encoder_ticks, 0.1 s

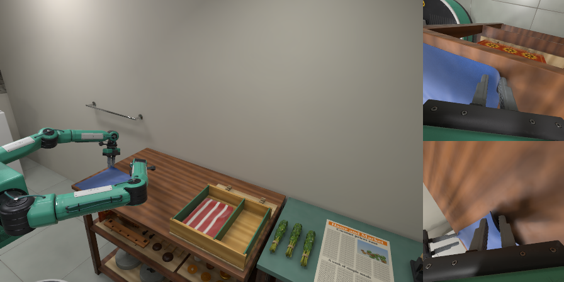R joints 88 35 -100 81 -76 40 -111, 746 -101 25, 32 56 -77, -38 -67 -64, 20. L joints 94 9 -117 36 -52 91 -67, 752 139 26, -30 -14 -94, 95 0 -30, 19. Torso joints 535. Base. Camera -193 -1162 912, 80 44 -41, 50 -86 5
3048,2447,912,2971,1178,2508,782,20,3118,2150,714,2454,1461,3086,1287,19,535,0,0,2048

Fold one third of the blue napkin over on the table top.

3049,2447,912,2971,1177,2508,784,20,3120,2154,715,2464,1461,3084,1292,19,535,0,0,2048
